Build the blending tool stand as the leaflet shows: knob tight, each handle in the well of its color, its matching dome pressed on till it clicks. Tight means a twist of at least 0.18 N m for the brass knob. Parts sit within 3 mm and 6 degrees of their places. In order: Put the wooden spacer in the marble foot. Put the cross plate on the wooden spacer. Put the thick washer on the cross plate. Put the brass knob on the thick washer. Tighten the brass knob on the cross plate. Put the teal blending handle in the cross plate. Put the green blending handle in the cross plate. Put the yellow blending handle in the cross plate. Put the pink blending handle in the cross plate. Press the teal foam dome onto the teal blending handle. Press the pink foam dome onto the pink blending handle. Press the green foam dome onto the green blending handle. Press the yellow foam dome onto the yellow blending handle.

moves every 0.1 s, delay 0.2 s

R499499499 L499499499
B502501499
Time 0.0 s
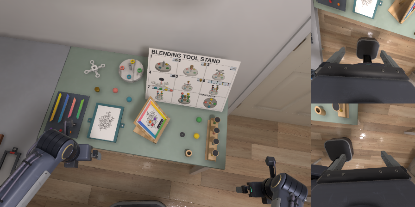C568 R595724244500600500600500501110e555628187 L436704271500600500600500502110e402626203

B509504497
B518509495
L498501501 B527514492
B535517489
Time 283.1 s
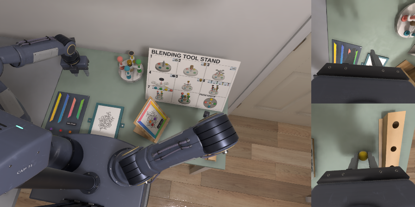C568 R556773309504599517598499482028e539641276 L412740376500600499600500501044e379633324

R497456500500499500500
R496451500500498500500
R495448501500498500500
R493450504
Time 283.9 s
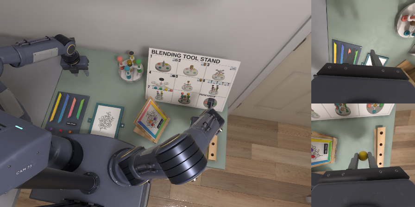C568 R552738311503599517599499485028e514626259 L412740376500600499600500501044e379633324

R467481532500498500500
R465488534
R463494535500499501500
R464495535501498501500
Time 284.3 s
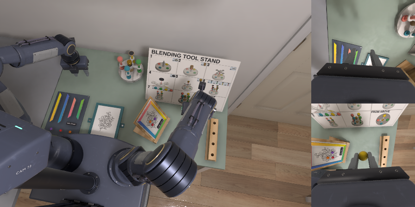C568 R541726322503599517599499488028e510625254 L412740376500600499600500501044e379633324

R464494536
R463493535500499500500
R463493535500499500500
R463494535501498500500
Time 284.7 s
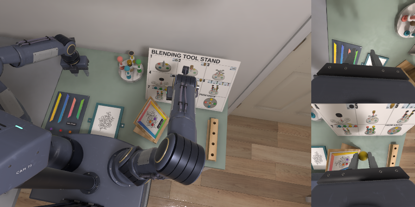C568 R526723338502599517599500490028e515626261 L412740376500600499600500501044e379633324

R464495534
R464496533
R464498533
R462499534500502500500e503512542
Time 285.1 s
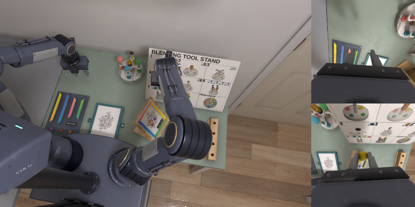C568 R509721355502599517600499492028e521630277 L412740376500600499600500501044e379633324

R462498532500503500500
R462498532500503500500
R462499534501504500500
R465502535501504500500
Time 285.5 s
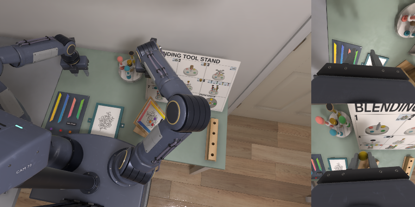C568 R494720370503599516599499489028e520635295 L412740376500600499600500501044e379633324

R467503538501504500500
R470504539
R476505541501502500500
R481506543
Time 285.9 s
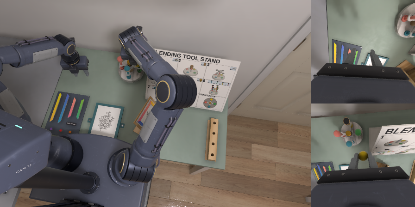C568 R479721386504599516599499483028e512641312 L412740376500600499600500501044e379633324

R489507544
R495509544
R497514538
R498519528
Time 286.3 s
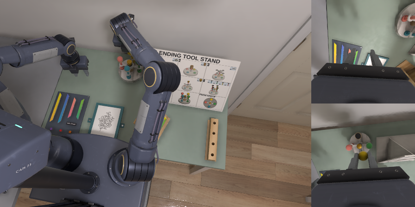C568 R473724402504599516598499482028e505649324 L412740376501600499600499501044e379633324

R498521517
R499522509
R499523502
R499524500e504513507
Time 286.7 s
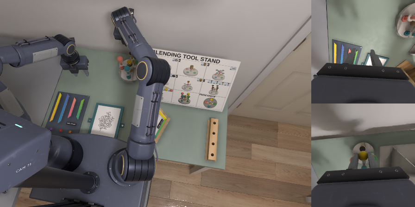C568 R471731415504599517598499482028e500660334 L412740376501600499600499501044e379632324

R500522499e504512506
R501519499
R501513498
R500506498
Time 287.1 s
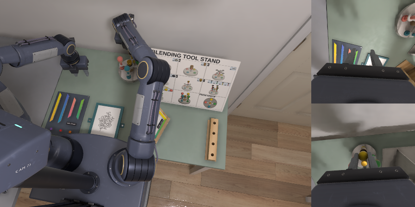C568 R471741416504598517598499482028e500665337 L412740376501600499600499501044e379632324

R500502499
hold
hold
hold
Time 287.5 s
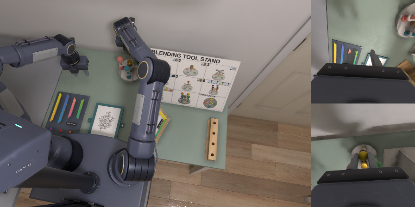C568 R471745416504598517598499482028e500666337 L412740376501600499600499501044e379632324

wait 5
R500500499
R500501499
R500503500499499501500
R500504500
R500505500
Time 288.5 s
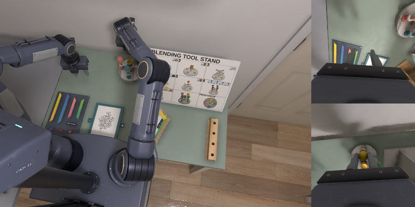C568 R471746416504598517598499482028e500666337 L412740376501600499600499501044e379633324

R500504500
R500503499
R500502498
R500501498
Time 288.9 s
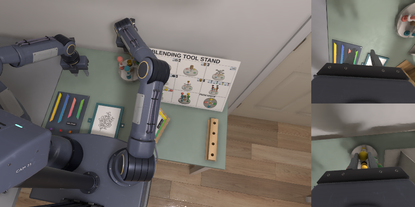C568 R471748417503599516599500483028e500668338 L412740376501600499600499501044e379633324

R500501499
hold
hold
R501502499
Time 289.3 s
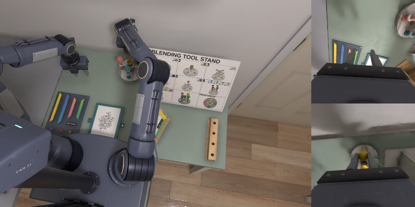C568 R471748417503599516599500483028e500668338 L412740376501600499600499501044e379632324

hold
R501503499
hold
R500505499
R500506499
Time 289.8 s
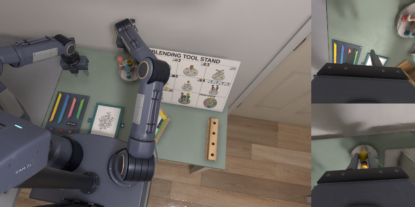C568 R471748417503599516599500483028e500668338 L412740376501600499600499501044e379633324

R500507499
hold
R501508499
hold
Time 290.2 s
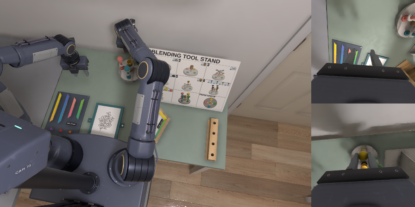C568 R471749417503599516598500483028e500668338 L412740376501600499600499501044e379633324

R501508498
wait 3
R501507498
R501506498
R501504499
R501502498
R501499498
R500498498
